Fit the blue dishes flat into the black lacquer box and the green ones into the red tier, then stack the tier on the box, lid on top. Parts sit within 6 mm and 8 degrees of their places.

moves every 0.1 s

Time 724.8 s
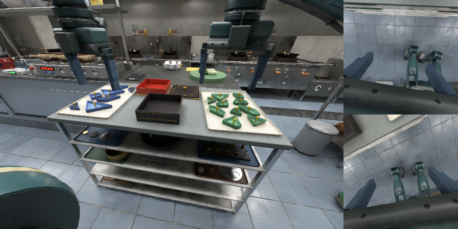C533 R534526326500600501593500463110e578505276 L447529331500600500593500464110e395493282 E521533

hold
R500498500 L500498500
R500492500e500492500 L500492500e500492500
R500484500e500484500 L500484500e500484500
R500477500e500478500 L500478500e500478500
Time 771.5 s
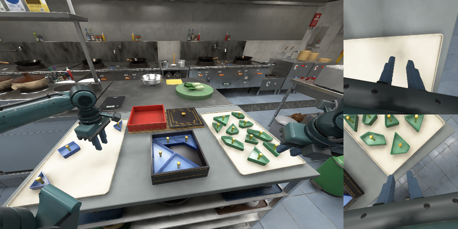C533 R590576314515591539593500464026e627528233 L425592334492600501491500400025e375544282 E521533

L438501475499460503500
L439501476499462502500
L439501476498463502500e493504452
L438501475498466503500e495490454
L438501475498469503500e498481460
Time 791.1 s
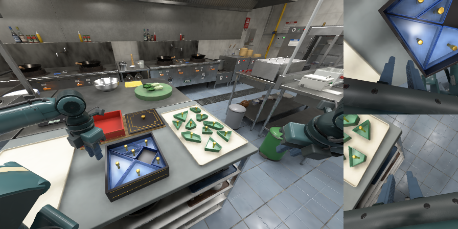C533 R590577314515591539593500464026e627528233 L426593322498600496594501467025e372541272 E521533

L432500489497467501500e491499445
L431500489498466501500
L432500489498466501500
L432500489498467500500
L432500489498468500500e502499472
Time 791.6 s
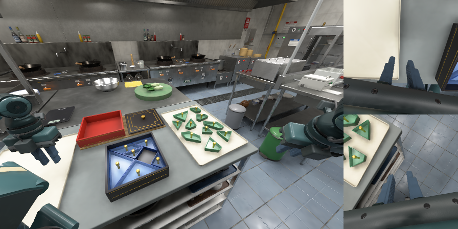C533 R590577314515591539593500464026e627528233 L393593317502600491598500522025e370539247 E521533

L431500488498468500500e502501482
L431500489498469500500
L432500489499472500500
L431500489499474500500
L431501489499476500500
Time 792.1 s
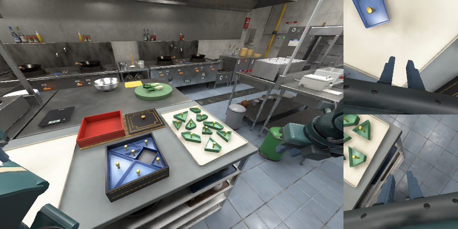C533 R590577314515591539593500464026e627528233 L354593310510599492568500573025e370538242 E521533

L435508490499480500500e498503517
L441517491499484500500e498509522
L460526494500491501500e498510518
L482530498e499506510
L495521501e499505505
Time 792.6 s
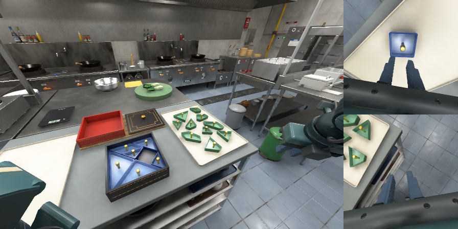C533 R590577314515591539593500464026e627528233 L330603305513599493548500588025e370541250 E521533

L499507502e500502502
hold
hold
L499512502
L498523503499499500500
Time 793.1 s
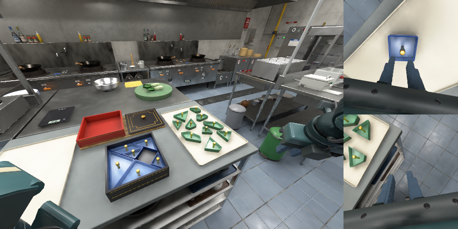C533 R590577314515591539593500464026e627528233 L329606306512599493549500587025e369542251 E521533

L498527503
L499522502
L500514500
L500506500501500500475
L500502500
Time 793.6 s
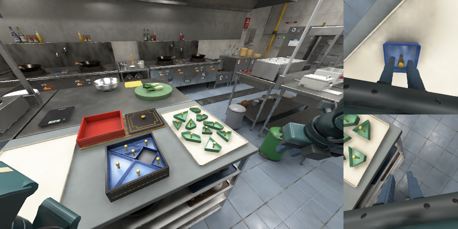C533 R590577314515591539593500464026e627528233 L328616307512599493548500588025e370545254 E521533

hold
L500500500
hold
hold
L500497500
L500482500
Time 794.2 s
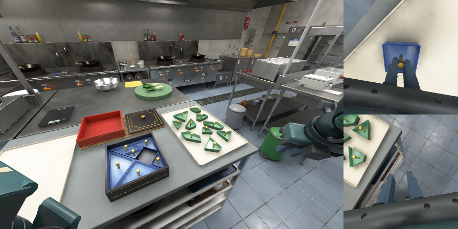C533 R590577314515591539593500464026e627528233 L329615307512599493548500588012e370545254 E521533

L502465501
L510451503500501500500
L521449506500502500500
L539463509499507500500
L555480513499512499500
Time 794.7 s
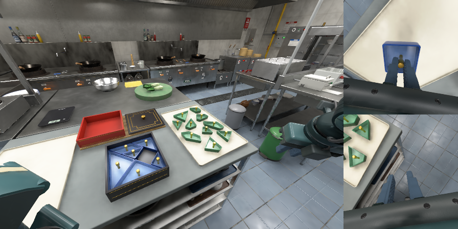C533 R590577314515591539593500464026e627528233 L337594309511599493552501585012e370539248 E521533

L562493515500516499500e500502492
L564499516500518499500
L565501516500521498500
L566501515499522498500
L565500515500523499500
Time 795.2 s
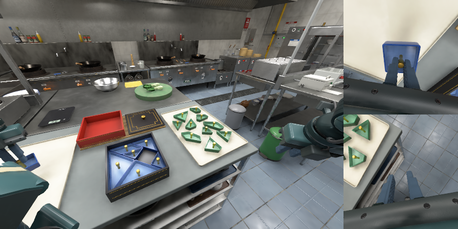C533 R590577314515591539593500464026e627528233 L370593317508599489577501563012e370539247 E521533

L565501515500524499500e499504523
L565501516500525499500e499507529
L565500516500526499500
L564500515500526499500
L564501514499526499500
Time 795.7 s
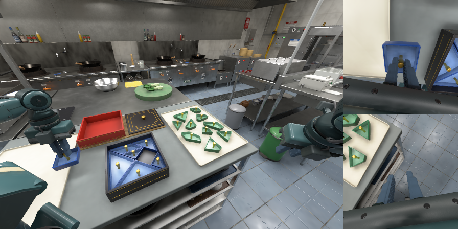C533 R590577314515591539593500464026e627528233 L403593325502599486597501522012e370541263 E521533

L563501515499525499500
L563500515500524499500
L563500515500524499500
L563500515500523500500
L562500515500521500500
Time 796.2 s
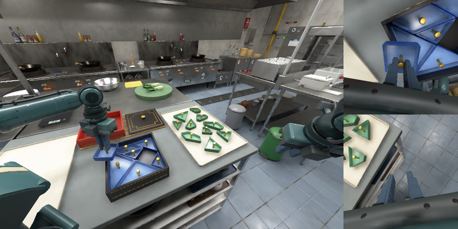C533 R590577314515591539593500464026e627528233 L437593333496599486598501478012e380543293 E521533

L562500515501520499500
L562500515501518499500
L558501514500515499500e544501543
L546505511500511500500e537502531
L530507507500507500500e526504519
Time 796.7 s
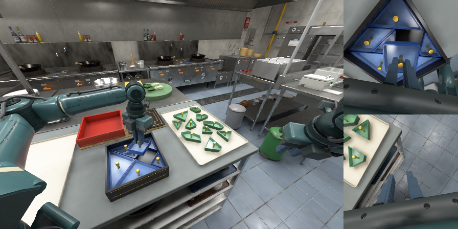C533 R590577314515591539593500464026e627528233 L467593340492599488587501450012e402545316 E521533

L515506503e511502508
hold
hold
hold
hold
hold
